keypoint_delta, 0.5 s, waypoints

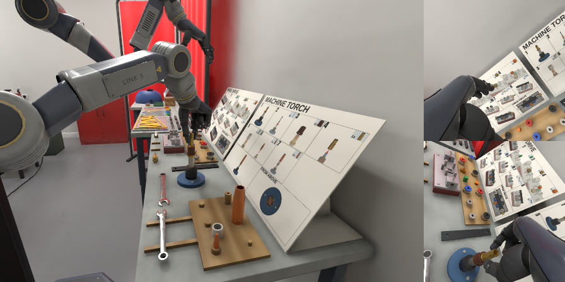R -55 179 570, 0 100 0, 42 0 91, 8, tips 16 31 124, 16 63 125, 7 44 71, -10 41 63, -21 40 56. L -64 -53 818, 0 100 0, -97 0 -23, 96, tips 15 12 123, 21 -106 124, 4 -106 125, -13 -107 122, -28 -104 102. Base. Camera 328, 1 32 95, 100 -4 0

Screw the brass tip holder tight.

R500501500504499508497499494t488509500i511492500m500500500l500500500 L500500500 B500500500
